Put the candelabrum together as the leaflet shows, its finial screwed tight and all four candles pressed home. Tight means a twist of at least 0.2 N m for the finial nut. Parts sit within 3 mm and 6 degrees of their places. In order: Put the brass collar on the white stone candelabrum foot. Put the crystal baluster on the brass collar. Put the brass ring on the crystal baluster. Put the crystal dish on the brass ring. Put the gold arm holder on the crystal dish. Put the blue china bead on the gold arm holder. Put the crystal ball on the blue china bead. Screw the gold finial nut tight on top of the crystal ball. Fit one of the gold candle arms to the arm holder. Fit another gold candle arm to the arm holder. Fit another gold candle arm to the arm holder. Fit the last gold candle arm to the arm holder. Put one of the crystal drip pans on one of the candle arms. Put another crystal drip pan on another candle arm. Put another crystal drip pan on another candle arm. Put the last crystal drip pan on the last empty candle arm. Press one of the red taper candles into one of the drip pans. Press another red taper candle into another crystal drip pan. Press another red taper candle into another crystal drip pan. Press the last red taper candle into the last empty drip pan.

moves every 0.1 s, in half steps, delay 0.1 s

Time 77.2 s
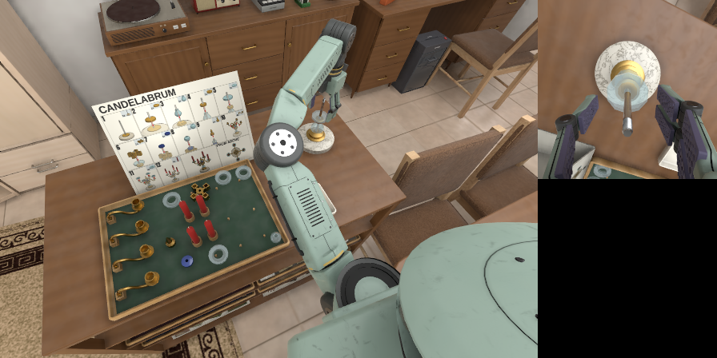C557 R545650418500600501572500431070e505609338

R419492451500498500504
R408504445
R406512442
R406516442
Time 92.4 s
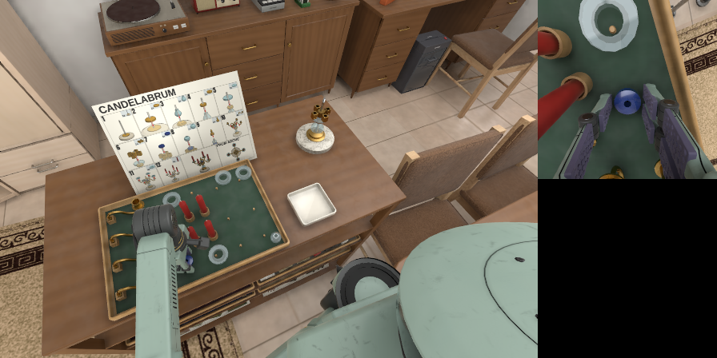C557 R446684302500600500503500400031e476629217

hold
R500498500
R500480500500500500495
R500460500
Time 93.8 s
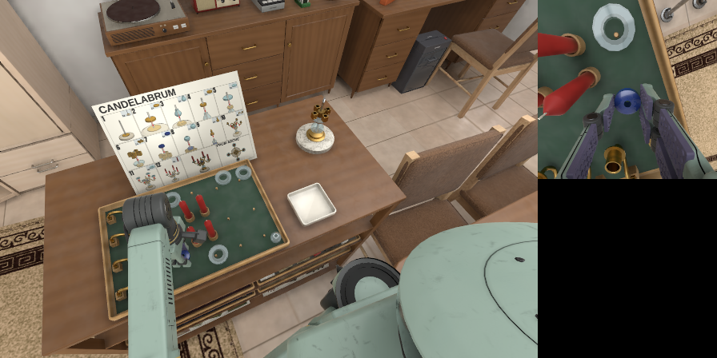C557 R446673302500600500503500400030e477624218

hold
hold
R500474500
R500446500
R500418498
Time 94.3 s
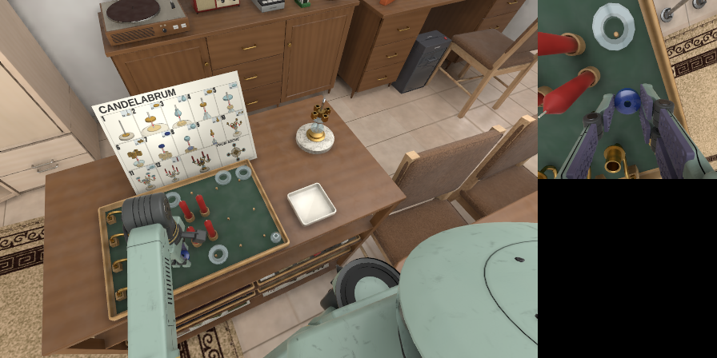C557 R446669302499600500503500400030e477621218

R502406502
R515414518500496498500
R531436536500494498500
R551454556500490500500e486474544
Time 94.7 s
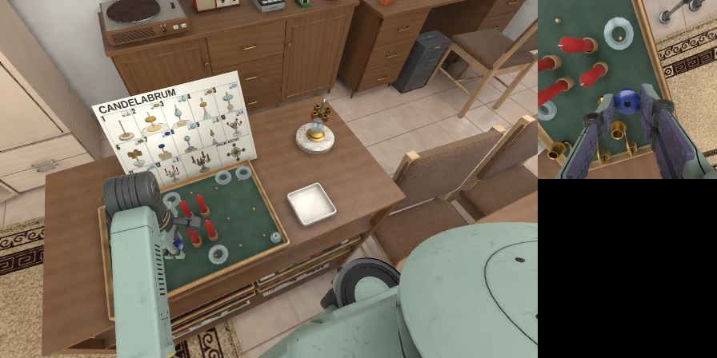C557 R448652304500600500505500400030e478613223

R566462574500488500500e473488558
R574470584500484500500e468490569
R572476583500484500500e471488574
R573480586500482498500e472492580
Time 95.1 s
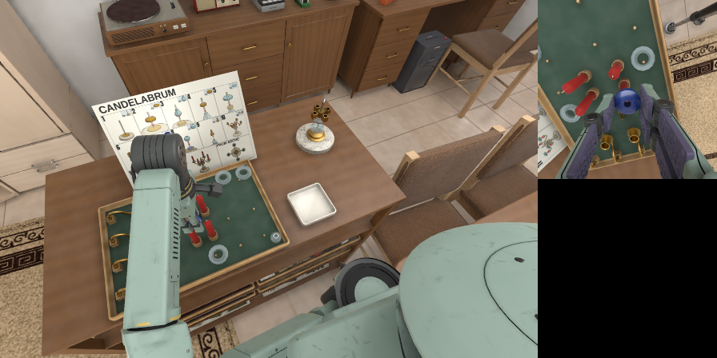C557 R461645319499600500514500401030e472610236

R575482588502480498500e470500590
R574484584500480500500e473502594
R574486584500480500500e481496594
R573484586502478498500e494484593
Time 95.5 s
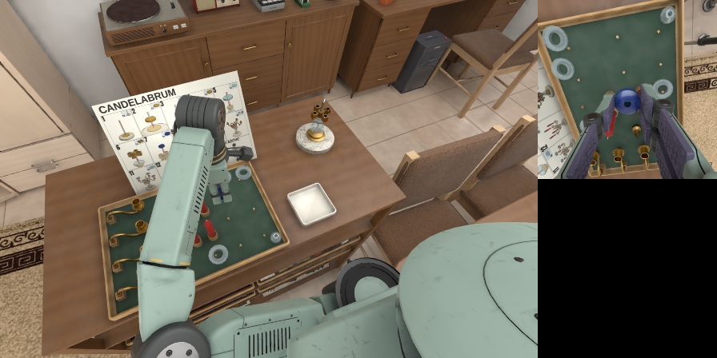C557 R477641337500600499528499404030e467609255

R574484584502478498500e502482595
R575482586502476500500e507484600
R574486584500476500500
R575484586500476500500
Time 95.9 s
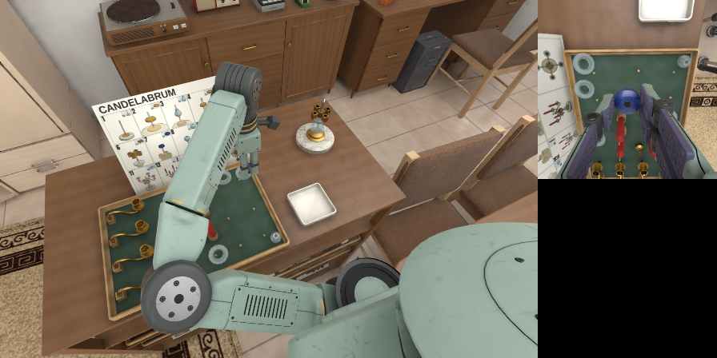C557 R492637355500600499543500410030e468605276

R577484587502478500500e529478599
R575484586502478500500e529494601
R575484586502476498500e538492598
R573484586502476498500e547486592
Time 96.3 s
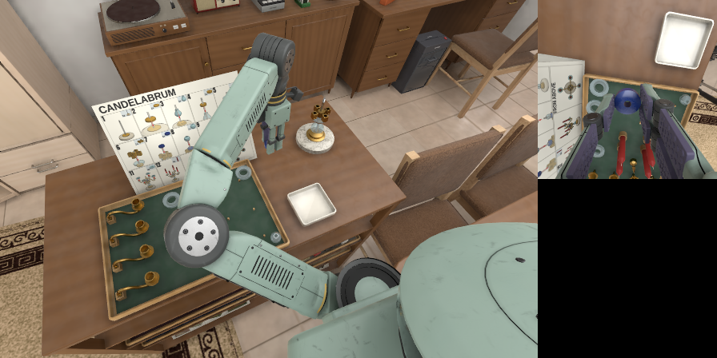C557 R507634373500600499558499418030e475601297

R574482584502478500500e548500597
R575482586502480500500e558504601
R573486586502482500500
R573486586502482500500
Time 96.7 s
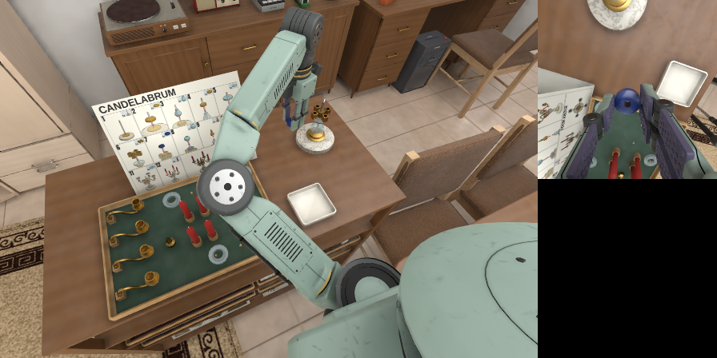C557 R523631391501600499570499428030e488600317

R573486586502482500500
R573490586502484500500
R573496586502486500500
R563506575504488501500
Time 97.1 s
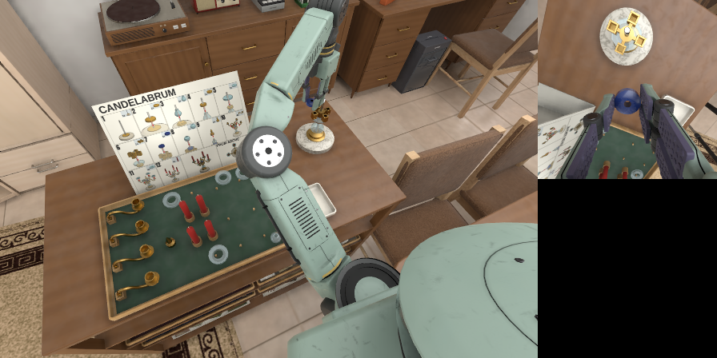C557 R538628408501600499578499437030e507600334

R552516561504490501500
R529522537502494500500
R511524517
R499522506
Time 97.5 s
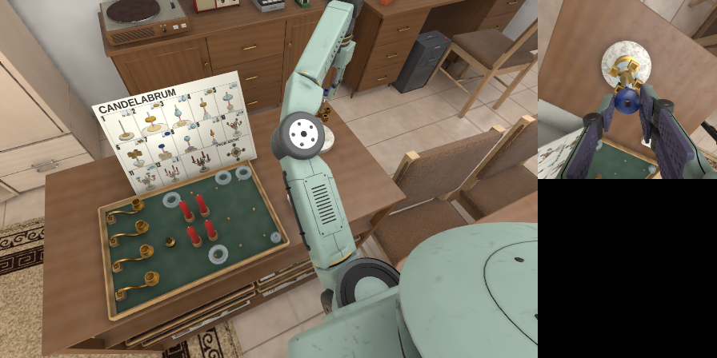C557 R548631419500600499582500442030e517603341

R498522502
R500520500
R500518500
hold
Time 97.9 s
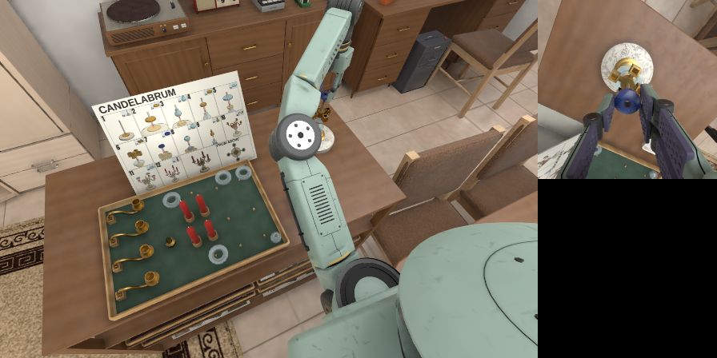C557 R548636420500600500581500442030e514605341

hold
hold
R500516500
R500534500
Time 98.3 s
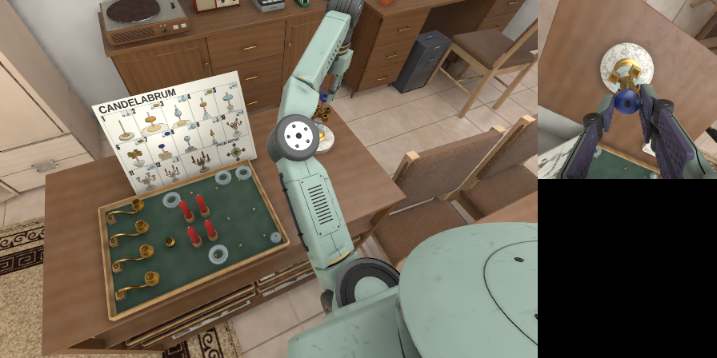C557 R548636420500600500581500442030e514605341

R498550500
R498554500
R498550500
R498528498
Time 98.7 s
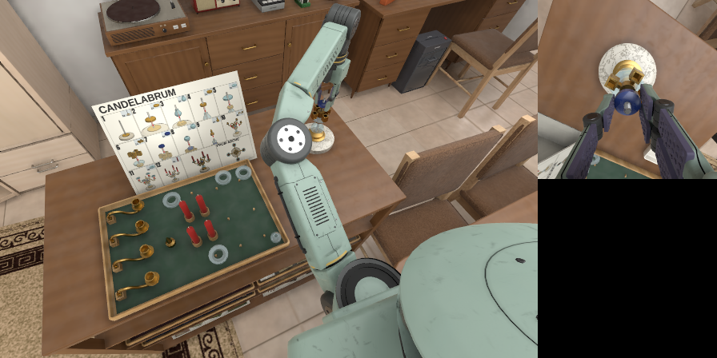C557 R548646420500600500581500442030e510609341

R498512498
R498506500500500500514
hold
hold
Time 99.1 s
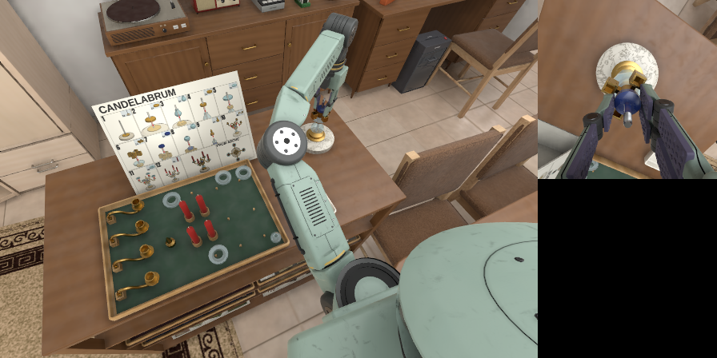C557 R547649420501600500581500442034e509610341

hold
hold
hold
R500476498
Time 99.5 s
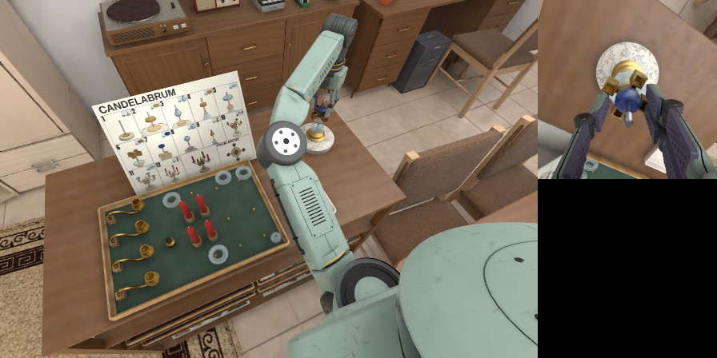C557 R547649420501600500581500442044e509610341

R499454496500498500500
R494450480500490500500
R484466460500482500500
R473486439500474500500
